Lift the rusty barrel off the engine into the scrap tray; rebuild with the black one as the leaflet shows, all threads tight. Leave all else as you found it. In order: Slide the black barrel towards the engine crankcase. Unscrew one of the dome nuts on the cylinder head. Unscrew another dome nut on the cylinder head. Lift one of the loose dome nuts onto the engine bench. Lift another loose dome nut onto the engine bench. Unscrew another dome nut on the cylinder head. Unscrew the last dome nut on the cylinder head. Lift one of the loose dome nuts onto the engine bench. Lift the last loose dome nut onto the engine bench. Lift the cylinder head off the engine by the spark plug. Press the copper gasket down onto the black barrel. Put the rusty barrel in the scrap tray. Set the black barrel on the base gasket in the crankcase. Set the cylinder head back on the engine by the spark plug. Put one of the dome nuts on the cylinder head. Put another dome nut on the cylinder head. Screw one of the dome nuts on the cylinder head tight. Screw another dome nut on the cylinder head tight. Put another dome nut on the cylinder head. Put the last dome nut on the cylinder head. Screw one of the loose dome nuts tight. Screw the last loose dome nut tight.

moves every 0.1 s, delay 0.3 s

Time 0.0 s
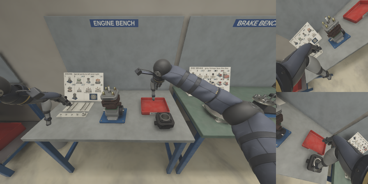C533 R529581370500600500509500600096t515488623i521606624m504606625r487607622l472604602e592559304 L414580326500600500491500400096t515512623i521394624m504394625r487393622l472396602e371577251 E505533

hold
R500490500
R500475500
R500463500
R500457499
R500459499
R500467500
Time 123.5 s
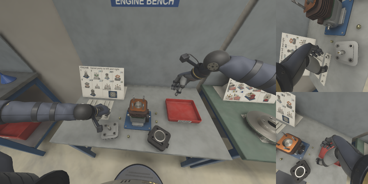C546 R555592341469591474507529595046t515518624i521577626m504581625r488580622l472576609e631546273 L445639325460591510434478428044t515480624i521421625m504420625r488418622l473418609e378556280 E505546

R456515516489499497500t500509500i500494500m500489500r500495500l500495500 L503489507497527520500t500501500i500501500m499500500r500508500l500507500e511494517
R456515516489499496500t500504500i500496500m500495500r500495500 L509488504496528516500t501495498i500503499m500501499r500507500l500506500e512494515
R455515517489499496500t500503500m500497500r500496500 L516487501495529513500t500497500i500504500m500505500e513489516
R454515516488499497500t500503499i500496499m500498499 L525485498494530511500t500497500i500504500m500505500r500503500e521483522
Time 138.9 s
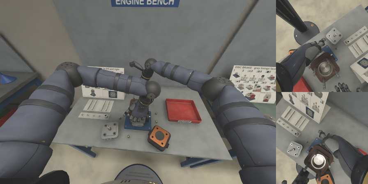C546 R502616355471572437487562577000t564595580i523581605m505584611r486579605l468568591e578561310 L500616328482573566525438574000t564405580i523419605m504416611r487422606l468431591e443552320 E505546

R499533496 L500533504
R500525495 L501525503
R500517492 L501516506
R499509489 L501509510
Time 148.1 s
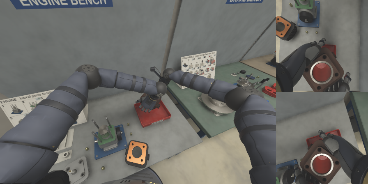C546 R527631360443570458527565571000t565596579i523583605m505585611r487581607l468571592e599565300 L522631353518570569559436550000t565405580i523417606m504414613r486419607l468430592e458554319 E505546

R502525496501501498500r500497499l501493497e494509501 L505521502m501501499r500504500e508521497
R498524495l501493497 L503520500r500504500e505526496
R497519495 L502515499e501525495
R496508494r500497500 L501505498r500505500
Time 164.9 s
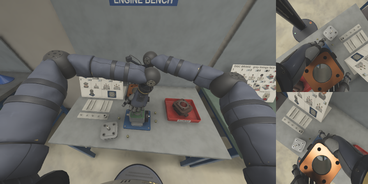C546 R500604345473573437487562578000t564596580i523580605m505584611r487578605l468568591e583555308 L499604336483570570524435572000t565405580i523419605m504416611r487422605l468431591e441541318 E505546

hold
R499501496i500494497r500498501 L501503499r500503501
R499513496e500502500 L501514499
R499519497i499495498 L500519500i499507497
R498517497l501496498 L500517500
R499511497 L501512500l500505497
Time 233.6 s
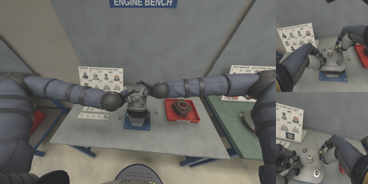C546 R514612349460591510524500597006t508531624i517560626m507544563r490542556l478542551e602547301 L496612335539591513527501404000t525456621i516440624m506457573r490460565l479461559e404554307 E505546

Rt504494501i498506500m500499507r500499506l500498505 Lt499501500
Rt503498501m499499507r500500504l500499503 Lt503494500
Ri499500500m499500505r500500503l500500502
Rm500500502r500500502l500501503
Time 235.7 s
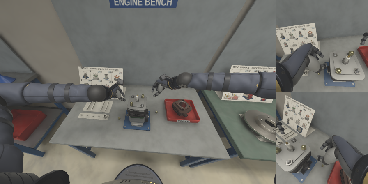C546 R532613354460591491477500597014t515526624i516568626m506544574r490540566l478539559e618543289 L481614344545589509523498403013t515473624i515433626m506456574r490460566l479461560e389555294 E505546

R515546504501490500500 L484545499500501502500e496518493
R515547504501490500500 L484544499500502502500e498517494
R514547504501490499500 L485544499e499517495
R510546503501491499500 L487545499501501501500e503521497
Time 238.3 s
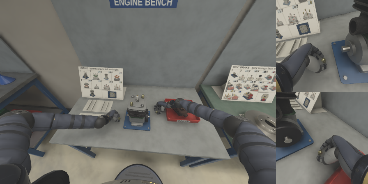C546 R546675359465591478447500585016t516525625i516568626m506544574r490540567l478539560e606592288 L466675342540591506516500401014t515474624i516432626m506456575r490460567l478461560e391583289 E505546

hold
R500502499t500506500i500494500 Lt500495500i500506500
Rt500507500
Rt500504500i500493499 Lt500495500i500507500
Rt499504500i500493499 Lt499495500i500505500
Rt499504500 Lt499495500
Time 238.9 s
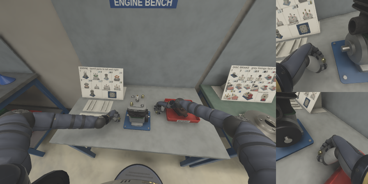C546 R546675359465591478447500585014t515527624i516568626m506544574r490540567l478539560e606592288 L466675342540591506516500401014t515474625i515433626m506456575r490460567l478461560e391583289 E505546

Rt499499500i500499500 Lt500498499i501505499r500500499
Rt500504498i501494498m500500499r500500499l501500499 L500501501t500493497i501510496m500500498r500500498l501500498
Rt500509497i502489496m500500497r500500497l501500497 Lt501491497i502512496m500500497r500500497
Rt500513496i502486495 Lt500492498i501507498m500500497r500500497l501500497
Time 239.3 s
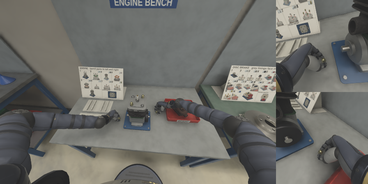C546 R546675359465591478447500585006t516532625i515561626m506544574r490540567l478539560e606592288 L466675342540591507516500401006t515469625i515439626m506456575r490460567l478461560e391583289 E505546

Ri502488496m500500497r500500497 Lt500493498i501505498m500500497r500500497
Rm500500497r500500497l501501497 Li501505498m500500497r500500497l500500498
Rm500500497r500500497 Lm500500497r500500497l500500498
Rm500500497r500500497 Lm500500497r500500497l500500498
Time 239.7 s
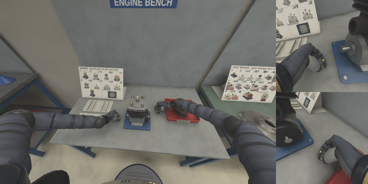C546 R546675359465591478447500585005t516532624i516559625m506544572r490540564l479539557e606592288 L465675342540591506516500401005t516469624i516442625m506456572r490460564l479461558e391583289 E505546

Rm500500497r500500497l500500498
Lm500500497r500499498l500499498
Rm500500497r500501497l500500498
hold
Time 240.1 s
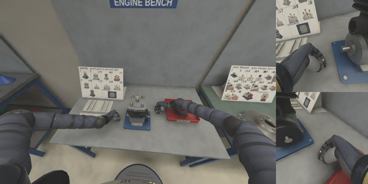C546 R546675359465591478447500585004t516532624i516559625m506544567r490540560l479540553e606592288 L465675342540591507516500401005t516469624i516441625m507456568r490460560l479460555e391583289 E505546

R500495500 L500495500r499498499
R499484500t501513496m500501498r500501499l500501499 L500484500
R497469499501501500500t501509498i501492498m500501498e516474503 L503472504
R493457494501502500500t501505499i500496499r499502499 L508463509e497479507
R490452491500503500500t501506499i500495499m500500501l500501500 L512458514e501476511
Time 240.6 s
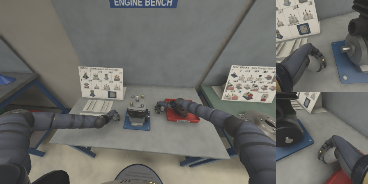C546 R546673358465591478447501585004t515532624i516559625m507544564r490541557l479540552e607592287 L466673342540591506516500401005t515469624i516441625m507456566r490458558l479459553e391583289 E505546

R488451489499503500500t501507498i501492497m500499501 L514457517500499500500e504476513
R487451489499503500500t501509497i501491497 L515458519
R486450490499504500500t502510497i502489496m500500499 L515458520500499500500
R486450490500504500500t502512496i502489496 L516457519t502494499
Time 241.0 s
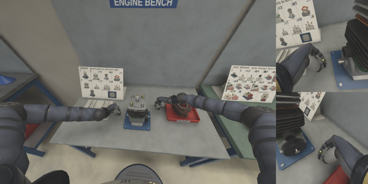C546 R543654356465592480450500587005t515532624i515560626m507545563r490542556l478541551e614577289 L469657347540591507517500401005t515469624i516441625m507456566r490458558l478459553e390574291 E505546

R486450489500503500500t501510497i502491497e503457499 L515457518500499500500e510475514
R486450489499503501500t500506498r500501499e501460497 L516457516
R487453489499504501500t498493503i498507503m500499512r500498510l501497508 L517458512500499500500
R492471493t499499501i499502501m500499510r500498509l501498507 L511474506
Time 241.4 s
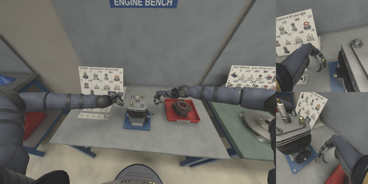C546 R537632352464592483455499589000t517540622i517552622m507545563r490543556l478542551e618556290 L476638356540591508518500402005t516469624i516441625m507456566r490458558l478459553e392565297 E505546

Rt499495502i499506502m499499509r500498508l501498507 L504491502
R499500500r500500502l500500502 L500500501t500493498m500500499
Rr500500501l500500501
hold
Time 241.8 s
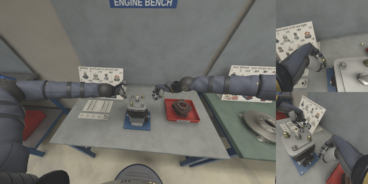C546 R532616348463591484459500591000t515537623i516555624m507544572r490541564l479539558e619542288 L482624360540591508519500402005t517469624i516441625m507456566r490458558l478459553e396556301 E505546

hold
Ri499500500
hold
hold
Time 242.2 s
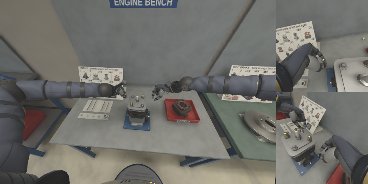C546 R532616348462591483459500591001t515535624i516558625m506543574r490540566l479539559e619542288 L482624360540591508519500402005t516468624i516441625m507456565r490458558l478459553e396556301 E505546

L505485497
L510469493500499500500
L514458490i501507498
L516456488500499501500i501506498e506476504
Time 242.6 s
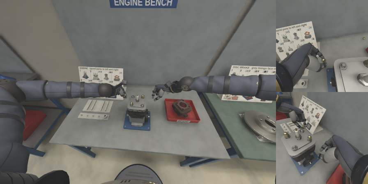C546 R532616348462591483459500591001t515535624i516558625m506543574r490540566l479539559e619542288 L482624360540591508520500402005t516468624i516441625m507456565r490458558l478459553e396556301 E505546

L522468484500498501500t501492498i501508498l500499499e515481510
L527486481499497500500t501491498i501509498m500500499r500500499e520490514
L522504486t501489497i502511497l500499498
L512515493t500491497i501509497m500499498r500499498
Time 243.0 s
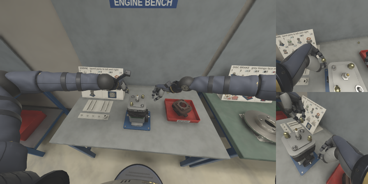C546 R532616348462591483459500591001t515535624i516558625m506543574r490540566l479539559e619542288 L488606356539591510521501402005t516468624i516441625m507456565r490458558l478459553e398549302 E505546

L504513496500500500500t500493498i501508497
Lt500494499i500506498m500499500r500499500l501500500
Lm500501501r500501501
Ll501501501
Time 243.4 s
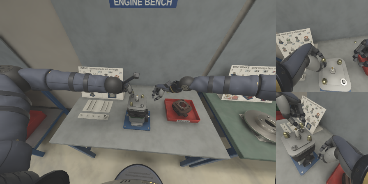C546 R532616348462591483459500591001t515535624i516558625m506543574r490540566l479539559e618542288 L496608350539591509523500403005t516468624i516441626m507455563r490457556l478458551e404548307 E505546

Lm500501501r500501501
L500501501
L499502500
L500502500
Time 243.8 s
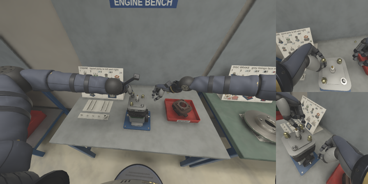C546 R532616348462591483459500591001t515535624i516558625m506543574r490540566l479539559e619542288 L496608350539591510524500403005t516468625i516441626m507456564r490458557l479459552e405548308 E505546

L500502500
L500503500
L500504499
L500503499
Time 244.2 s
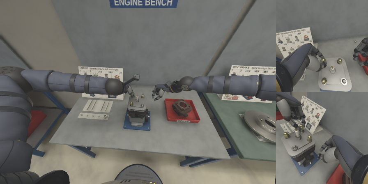C546 R532616348462591483459500591001t515535624i516558625m506543574r490540566l479539559e619542288 L496609350539591510524500403005t516468625i516441626m507456564r490458558l479459552e405549307 E505546

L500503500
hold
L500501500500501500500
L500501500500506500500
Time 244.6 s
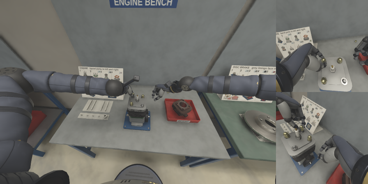C546 R532616348462591483459500591001t515535624i516558625m506543574r490540566l479539559e619542288 L496610350539591510524500403005t516468625i516440626m507456564r490458558l479459552e405550308 E505546

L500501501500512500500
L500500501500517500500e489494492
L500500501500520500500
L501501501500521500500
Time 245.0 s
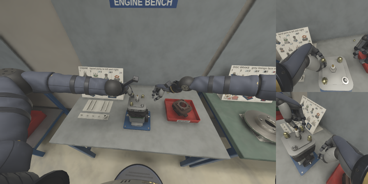C546 R532616348462591483459500591001t515535624i516558625m506543574r490540566l479539559e619542288 L496611350540591507517500402005t516468625i516440626m507456564r490458558l479459552e404550307 E505546

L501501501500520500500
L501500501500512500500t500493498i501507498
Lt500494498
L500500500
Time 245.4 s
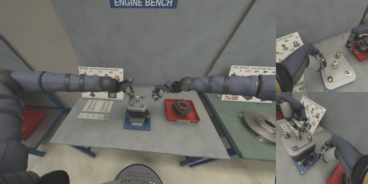C546 R532617348463591483459500591001t515535624i516558625m506543574r490540566l479539559e619542288 L496612350540592495487500401005t516468625i516440626m507456564r490458558l479459552e400548304 E505546

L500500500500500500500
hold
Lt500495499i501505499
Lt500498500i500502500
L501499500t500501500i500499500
